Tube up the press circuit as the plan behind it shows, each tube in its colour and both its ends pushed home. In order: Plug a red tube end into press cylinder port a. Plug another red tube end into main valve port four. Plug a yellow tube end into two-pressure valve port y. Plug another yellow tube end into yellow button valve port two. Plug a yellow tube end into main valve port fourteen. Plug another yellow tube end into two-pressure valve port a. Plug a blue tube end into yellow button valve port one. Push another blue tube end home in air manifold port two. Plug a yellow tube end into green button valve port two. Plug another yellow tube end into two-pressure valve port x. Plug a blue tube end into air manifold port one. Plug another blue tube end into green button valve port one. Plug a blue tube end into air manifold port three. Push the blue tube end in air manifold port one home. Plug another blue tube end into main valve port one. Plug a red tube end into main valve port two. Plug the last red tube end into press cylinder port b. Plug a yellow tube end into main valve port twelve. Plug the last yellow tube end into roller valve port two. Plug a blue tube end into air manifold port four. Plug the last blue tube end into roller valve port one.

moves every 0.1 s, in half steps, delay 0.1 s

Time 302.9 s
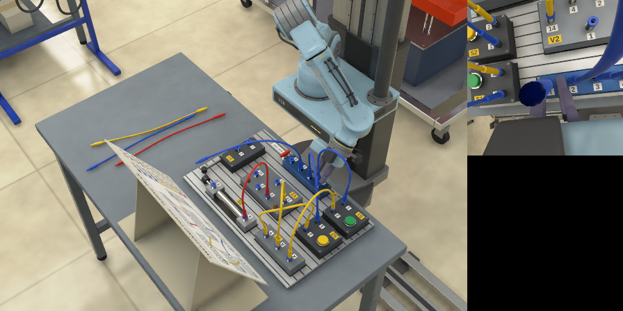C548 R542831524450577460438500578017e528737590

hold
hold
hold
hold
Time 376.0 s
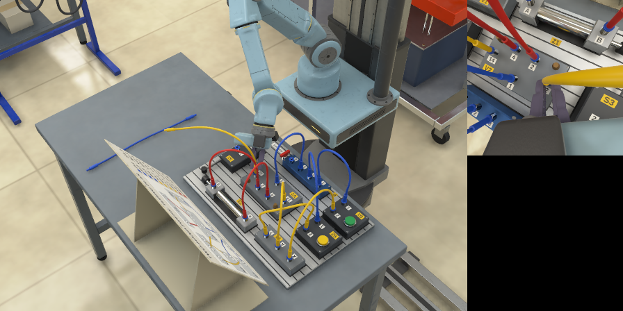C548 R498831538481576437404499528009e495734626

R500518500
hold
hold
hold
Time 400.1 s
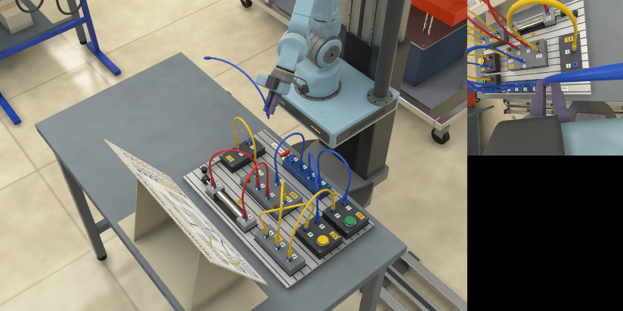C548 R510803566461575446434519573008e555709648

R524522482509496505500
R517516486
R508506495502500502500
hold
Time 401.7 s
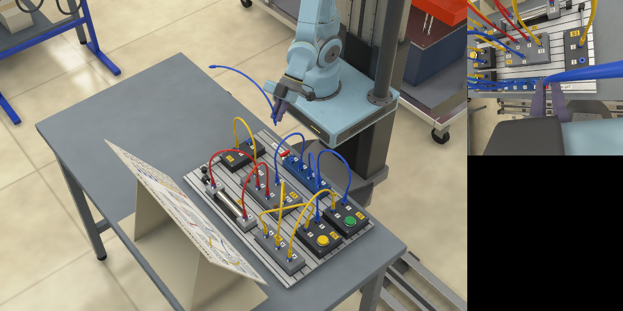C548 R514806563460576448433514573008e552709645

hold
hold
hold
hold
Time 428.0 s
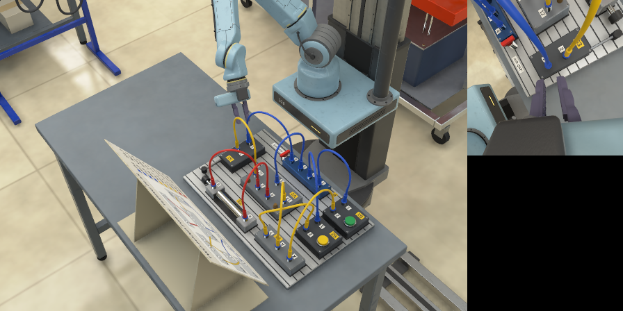C548 R490818582517580443404500471017e490740685

R463448552518506504500
R463450554520508504500
R461456556520506504500
R459460554518506504522
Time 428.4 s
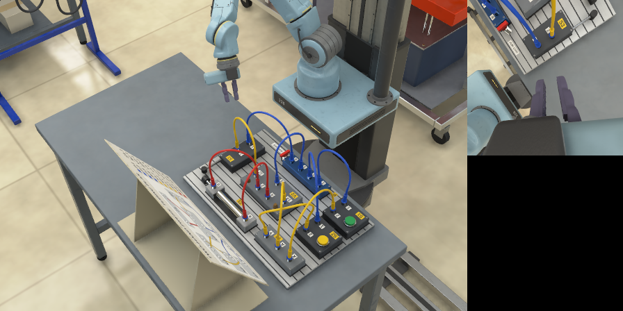C548 R483808592512587453403501476017e498735690

R459462554516506504500
R464468550514504505500
R471480537512502503500
R482490520508502501500
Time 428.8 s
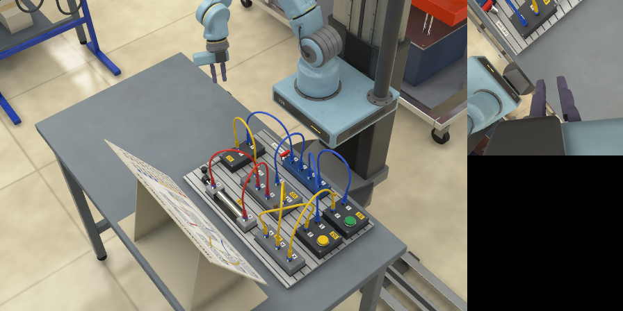C548 R474799604507593464402500480017e506731693

R491496507
hold
R500500500
hold
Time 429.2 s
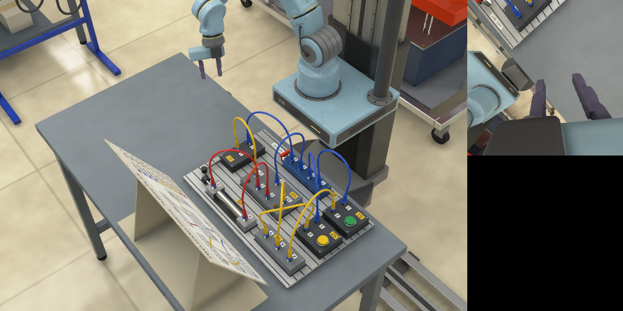C548 R472798607507594467402500481039e507730693

hold
hold
hold
hold
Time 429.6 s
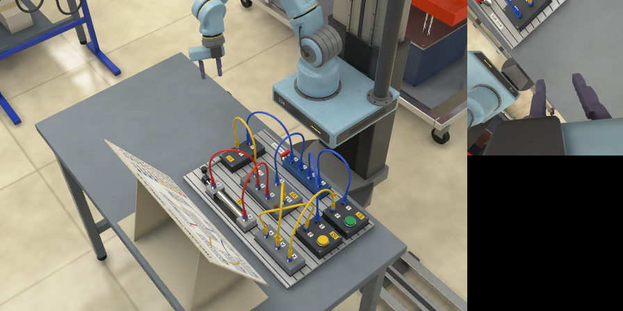C548 R472798607507594467402500481039e508730693

hold
hold
hold
hold
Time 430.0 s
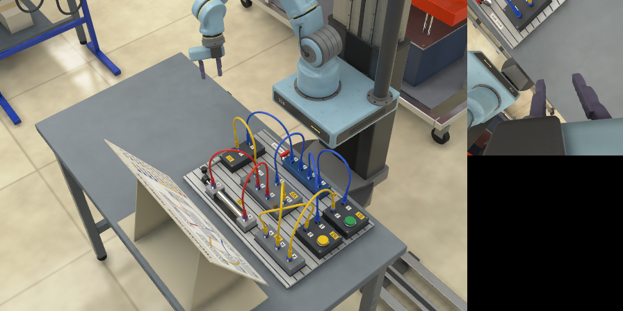C548 R472798607507594467402500481039e508730693

done
